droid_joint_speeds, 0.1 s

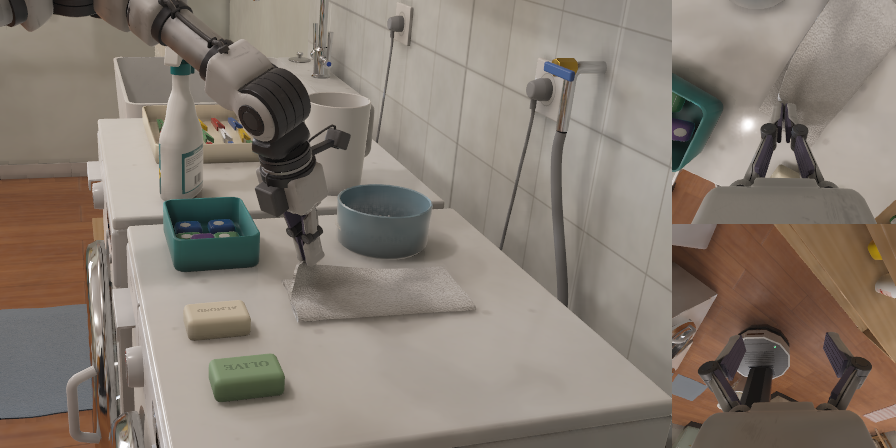R joints 117 0 68 0 -49 0, 679 -247 10, 0 0 -100, 0 -100 0, 96. L joints 155 66 93 -90 -62 89, 471 679 61, 9 33 -94, 97 -26 0, 3. Torso joints 608. Camera 948 -196 502, -42 83 -37, 88 47 6

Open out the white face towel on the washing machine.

[0.00, 0.00, -0.01, 0.00, 0.00, 0.00, 0.00, 0.06, -0.24, 0.04, 0.33, 0.32, -1.06, 1.00, 0.000]
